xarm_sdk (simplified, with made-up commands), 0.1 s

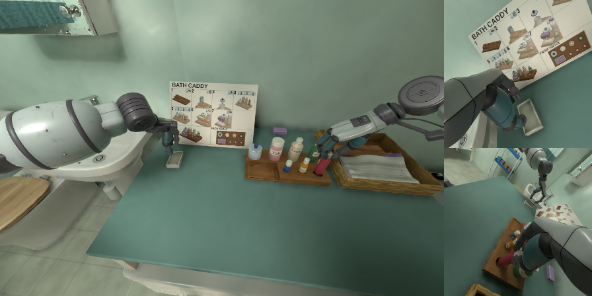R 607 -434 139, 15 -3 -99, 22 98 0, 9, tips 22 44 153, 30 76 154, 5 72 155. L 770 152 86, -1 0 -100, -99 14 1, 41, tips 22 -27 153, 30 -88 155, 5 -89 154. Base. Head -6 41. Camera 240 -8 527, 75 -7 -66, -10 -100 0
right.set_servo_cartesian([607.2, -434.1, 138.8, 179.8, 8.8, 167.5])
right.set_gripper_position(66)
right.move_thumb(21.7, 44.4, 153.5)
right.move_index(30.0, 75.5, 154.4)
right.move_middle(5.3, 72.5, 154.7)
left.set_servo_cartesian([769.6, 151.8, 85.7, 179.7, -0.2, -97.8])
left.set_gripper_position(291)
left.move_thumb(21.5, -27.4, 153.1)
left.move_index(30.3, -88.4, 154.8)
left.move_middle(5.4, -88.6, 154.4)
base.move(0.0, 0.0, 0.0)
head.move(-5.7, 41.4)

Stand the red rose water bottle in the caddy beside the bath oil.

right.set_servo_cartesian([606.6, -434.2, 138.6, 179.8, 8.9, 167.5])
right.set_gripper_position(0)
right.move_thumb(21.8, 54.6, 150.5)
right.move_index(29.5, 69.3, 152.5)
right.move_middle(5.8, 67.9, 152.9)
left.set_servo_cartesian([769.4, 151.8, 85.9, 179.7, -0.2, -97.8])
left.set_gripper_position(293)
left.move_thumb(21.7, -26.9, 153.2)
left.move_index(30.3, -88.1, 154.5)
left.move_middle(5.4, -87.8, 154.4)
